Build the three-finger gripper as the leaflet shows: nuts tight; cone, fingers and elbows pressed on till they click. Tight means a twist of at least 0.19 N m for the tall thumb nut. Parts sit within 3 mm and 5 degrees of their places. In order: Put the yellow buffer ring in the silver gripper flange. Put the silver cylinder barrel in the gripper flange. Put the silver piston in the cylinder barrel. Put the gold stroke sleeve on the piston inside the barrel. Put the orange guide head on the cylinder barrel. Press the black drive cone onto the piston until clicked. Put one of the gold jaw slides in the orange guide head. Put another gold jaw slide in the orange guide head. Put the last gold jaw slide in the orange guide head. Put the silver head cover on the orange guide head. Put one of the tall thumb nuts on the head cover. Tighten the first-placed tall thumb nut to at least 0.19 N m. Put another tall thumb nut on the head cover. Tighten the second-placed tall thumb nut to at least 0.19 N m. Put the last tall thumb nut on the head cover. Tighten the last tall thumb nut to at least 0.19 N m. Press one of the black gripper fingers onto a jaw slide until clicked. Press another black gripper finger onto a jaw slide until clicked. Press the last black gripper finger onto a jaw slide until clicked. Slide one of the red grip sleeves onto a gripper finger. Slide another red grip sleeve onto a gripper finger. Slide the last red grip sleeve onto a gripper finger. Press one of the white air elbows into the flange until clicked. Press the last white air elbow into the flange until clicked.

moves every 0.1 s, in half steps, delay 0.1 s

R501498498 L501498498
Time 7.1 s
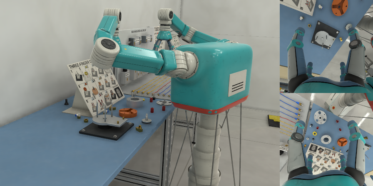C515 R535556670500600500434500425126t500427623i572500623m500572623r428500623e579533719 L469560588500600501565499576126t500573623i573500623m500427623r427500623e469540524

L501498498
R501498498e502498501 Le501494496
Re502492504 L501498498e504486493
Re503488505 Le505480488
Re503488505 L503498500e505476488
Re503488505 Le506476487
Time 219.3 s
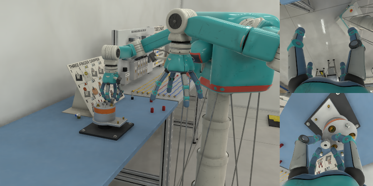C515 R469600579502600501404501528040t500473623i527500623m500527623r472500623e497550645 L529560454500600500477500597126t500573623i573500623m500427623r427500623e588521416

hold
hold
Rt500503500i496500500m500496500r503500500
Rt500504500i495500500r504500500
Ri495500500m500496500
Rt500504500i495500500m500496500r504500500
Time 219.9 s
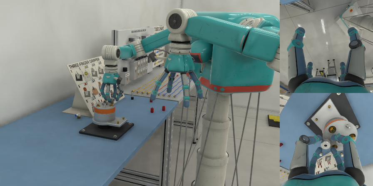C515 R469600579502600501404501528036t500476623i524500623m500525623r474500623e497550645 L529560454500600500477500597126t500573623i573500623m500427623r427500623e588521416

Rt500504500i495500500m500496500r504500500
Ri495500500m500496500r504500500
Rt500504500i495500500m500495500r504500500
Rt500504500i495500500m500495500r504500500
Rt500500501i495500500m500495500r504500500
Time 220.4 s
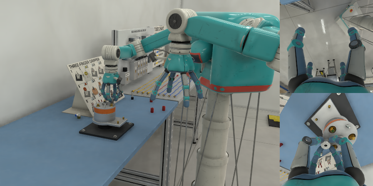C515 R469600579502600501404501528024t500481623i517500623m500519623r480500623e497551645 L529560454500600500477500597126t500573623i573500623m500427623r427500623e588521416

Rt500498500i499500499m500495500r499500500
Rt500506498i491500496m500493497r508500497
Rt500516492i478500487m500480488r521500489
Rt500523487i469500478m500471479r531500480
Rt500518490i475500483m500476484r525500485
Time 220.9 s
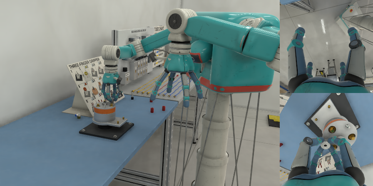C515 R469600579502600501404501528018t500483623i514500623m500514622r482500623e497551645 L529560454500600500477500597126t500573623i573500623m500427623r427500623e588521416

R502494501500506500500t500519488i473500481m500475483r528500482
R503494503500540500500t500522486i471500478m500473480r531500479e500502500
R503494503502576501500t500524485i468500476m500470478r534500476
R504494501503594500500
R504494501503598500500i471500477m500470477r534500475
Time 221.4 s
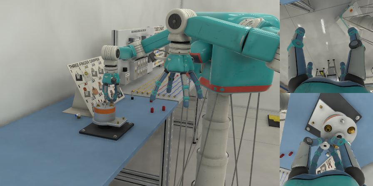C515 R469600579502600501420501560017t500484622i512500622m500514622r482500623e497552645 L529560454500600500477500597126t500573623i573500623m500427623r427500623e588522416

R503494500502600501500i470500477r533500476
R503494500502600501500
R503494500501600498500e511520494
R506494500501594498500
R508494494500562500500i474500481m499474481
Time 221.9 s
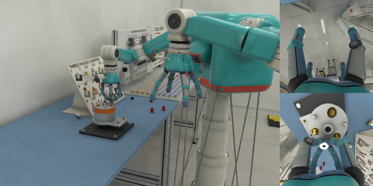C515 R468600580502600501496499600015t500483623i509500621m500512621r479500623e500557643 L529560455500600500477500597126t500573623i573500623m500427623r427500623e588521416

Ri476500482m499472480r537500474
Rt500521486m498472479
Ri478500483m498472479
Rt500516490i483500488m498478485r531500481
Rt500506497i494500497m499492496r512500496
R514494493500496500500t500499500i501500500m500501500r499500500
R514494493498490499500t500498500i502500500m500502500r499500500
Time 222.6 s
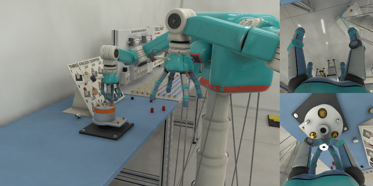C515 R467600580502600501514499599015t500485622i508500621m500513622r476500624e501559642 L529560454500600500477500597126t500573623i573500623m500427623r427500623e588521416

R512494495498478499500t500497500i503500500m500503500r498500500
R510496498497442500500t500497500i502500499m500501499r496500500
R505496497497406500500t500490501i513500500m500509500r494500500
R503496497497390500500t500492501i515500500m500511500r498500499
R501496498497386500500i514500500m500509500
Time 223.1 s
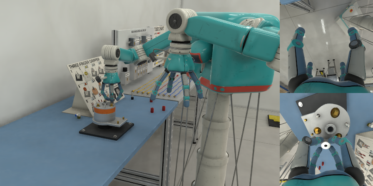C515 R469600579502600501473500596027t500479622i517500622m500520622r473500624e500557643 L529560454500600500477500597126t500573623i573500623m500427623r427500623e588521416

R502496501497386500500t500498500i506500501m500504500e487468512
R502494501497394500500i501500501
R502494501497434500500t500499500m500500501
hold
R502498501500496500500i499500500
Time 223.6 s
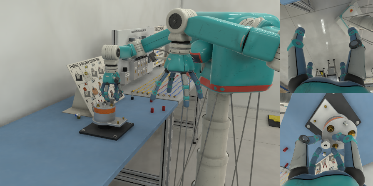C515 R469600579502600500407501537042t500473623i528500623m500528623r473500623e497550645 L529560454500600500477500597126t500573623i573500623m500427623r427500623e588521416

Rm500499500
hold
Rt500504500i496500500m500496500r504500500
Rt500505500m500495500r505500500
Rt500505500i496500500m500495500r505500500
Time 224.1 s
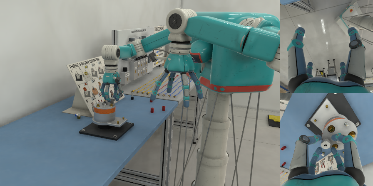C515 R469600579502600500407501536036t500476623i525500623m500525623r475500623e497550645 L529560454500600500477500597126t500573623i573500623m500427623r427500623e588521416

Rt500505500i496500500m500495500r505500500
Rt500505500i496500500m500495500r505500500
Rt500505500i496500500m500495500r505500500
Rt500505500i495500500m500494500r506500500
Rt500499500i495500500m500494500r501500500
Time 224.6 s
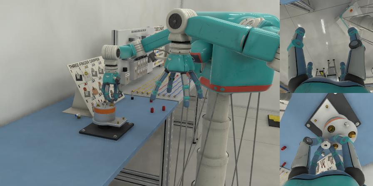C515 R469600579502600500407501536023t500482624i520500623m500518623r481500624e497550645 L529560454500600500477500597126t500573623i573500623m500427623r427500623e588521416

R500496500500508500500i495500500m500494499
R500496500500550500500i495500500m500499499
R501496498503596500500i495500500
R503496500503616500500i497500500
R503496500503620500500t500510496i487500493m500484493r516500493
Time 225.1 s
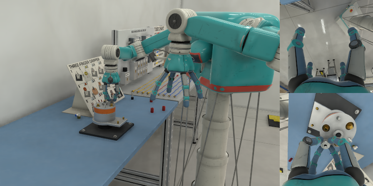C515 R469600579502600500442501581024t500480623i514500624m500517624r480500624e499554644 L529560454500600500477500597126t500573623i573500623m500427623r427500623e588521416

R502496501503622500500t500519490i475500483m500471483r529500483e512524492
R503496500503614500500t500524485i467500473m500464473r537500473
R505496497502572501500i469500475m500466474r538500472
R508496497500528500500t500521486i473500479r537500473
Ri474500480
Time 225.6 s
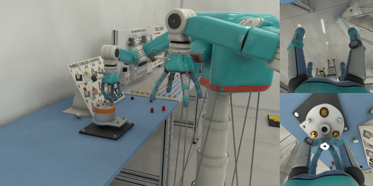C515 R468600580502600501514499599017t500485622i511500621m500514623r481500623e501559642 L529560454500600500477500597126t500573623i573500623m500427623r427500623e588521416

Ri472500479r536500473
Rt500517490i478500485m500473482r529500482
R505494497500498500500t500506497i492500496m500490495r511500495
R505494497500494500500t500499500i501500500m500501500r499500500
R504496495500488500500t500498500i501500500m500502500r498500500
R504496498497478500500t500497500i502500500m500502500r497500500
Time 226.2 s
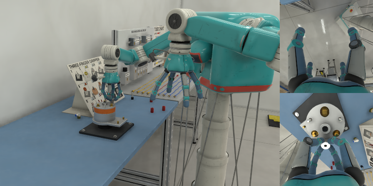C515 R469600580502600501512499599021t500483622i514500622m500517624r480500624e501559642 L529560454500600500477500597126t500573623i573500623m500427623r427500623e588521416

R504496498497442500500t500496500i503500499m500502499r496500500
R503496500497408500500t500492501i512500500m500510499r493500500
R501496498497390500500t500493501i514500500m500511499
R501496498497386500500t500495501i510500501m500508500r497500500
R502496501497388500500i504500500m500503500
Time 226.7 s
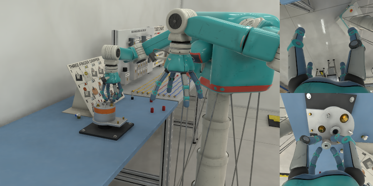C515 R469600579502600500436501577040t500474623i527500623m500528623r473500624e499554644 L529560454500600500477500597126t500573623i573500623m500427623r427500623e588521416

R502498501497394500500t500498500i500500501m500500501e487472509
R502498501500434500500t500499500m500499500
R500496500500476500500m500499500
hold
R502496501
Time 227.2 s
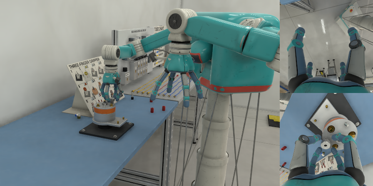C515 R469600579502600500407502536041t500473623i527500623m500528623r473500624e497550645 L529560454500600500477500597126t500573623i573500623m500427623r427500623e588522416

Rt500504500i495500500m500496500r505500500
Rt500505500i494500500m500495500r506500500
Rt500505500i494500499m500495500r506500499
Rt500505500i494500499m500495500r507500499
Rt500505500i494500500m500495500r506500500
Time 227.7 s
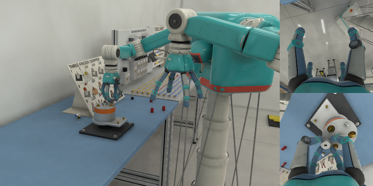C515 R469600579502600500407502537032t500478623i522500623m500523623r479500623e497550645 L529560454500600500477500597126t500573623i573500623m500427623r427500623e588521416

Rt500505500m500495500r505500500
Rt500505500i495500500m500495500r499500500
Rt500500499i495500500m500495500r499500499
R500496500500508500500t500499499i499500500m500495500
R500496500502548501500t500506497i493500497m500494497r508500497
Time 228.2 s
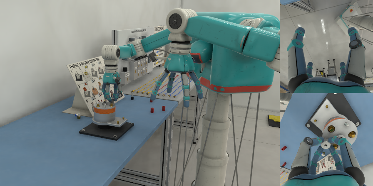C515 R469600579502600500407502537022t500481623i516500624m500517624r480500623e497550645 L529560454500600500477500597126t500573623i573500623m500427623r427500623e588521416

R502496501503594500500t500516493i481500489m500482490r521500490
R503496500503616500500t500521489i474500483m500476484r528500484
R503496500503620500500t500521488i473500481m500472481r530500481
R500496500502620501500t500521488i472500481m500471480r530500481
R500496500503614500500t500522486i470500477m500468476r532500477e513522491
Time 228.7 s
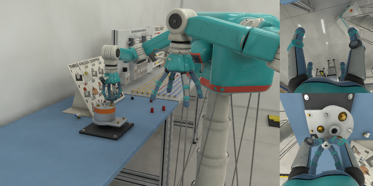C515 R469600579502600500470500595018t500485622i513500622m500516623r482500623e499556644 L529560454500600500477500597126t500573623i573500623m500427623r427500623e588522416

R506496502503574500500i470500477m500467475r537500473
Rt500520487i474500480r538500473
R513496498500506500500i478500483m499468476
Rm499469476
Rt500515490i483500488m499475483r532500481
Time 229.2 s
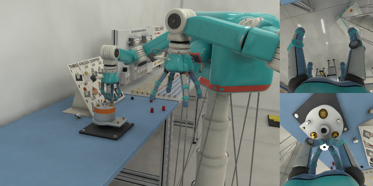C515 R467600580501600501514499599013t500487621i507500620m500514622r477500624e501559642 L529560454500600500477500597126t500573623i573500623m500427623r427500623e588521416

Rt500505498i494500497m499491496r512500496
Rt500499500i501500500m500501500r499500500
Rt500498500i502500500m500502500r499500500
R513496498t500497500i503500500m500503500r498500500
Rt500497499i502500499m500502499r496500500
Rt500493500i509500500m500505499r498500499
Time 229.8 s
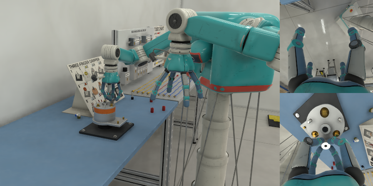C515 R469600579501600500514499599023t500483622i514500621m500519623r474500625e501559642 L529560454500600500477500597126t500573623i573500623m500427623r427500623e588521416

Rt500494501i511500501m500506500r501500499
Ri511500501m500504500
Rt500498501i505500502
R502494501i501500501
R502482501
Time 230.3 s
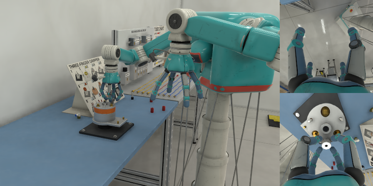C515 R469600579501600501514499599034t500477623i525500623m500524623r475500624e501559642 L529560454500600500477500597126t500573623i573500623m500427623r427500623e588521416

R500468500
R501462498
R502464501
R502476501
hold
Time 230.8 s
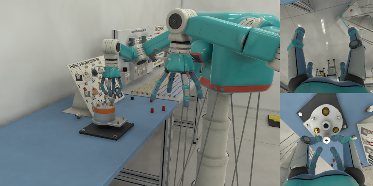C515 R469592579501600500514499599034t500477623i524500623m500524623r475500624e500556642 L529560454500600500477500597126t500573623i573500623m500427623r427500623e588521416

hold
hold
R502498501500492500500t500496500i503500500m500503500r498500499
R502500501500480500500
R502504501500468500500r498500500
R503506500499458502500
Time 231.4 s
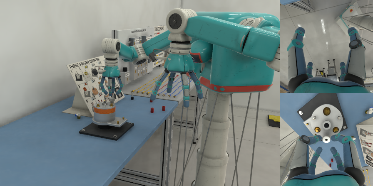C515 R469593579502600501504499600040t500473623i526500623m500526623r474500623e499556642 L529560454500600500477500597126t500573623i573500623m500427623r427500623e588521416

R503506500499452502500
R503506500499450502500
R502506501499450502500
R502506501499450502500
R503506500499452502500
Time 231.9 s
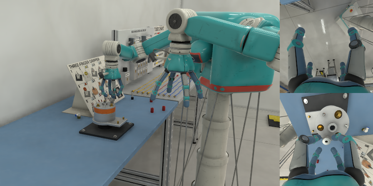C515 R469595579500600500464500593041t500473623i527500623m500527623r473500623e499554644 L529560454500600500477500597126t500573623i573500623m500427623r427500623e588521416

R503506500500452500500
R503506500500454500500e493488505
R500508500499460502500
R502510501499478502500
R503512500
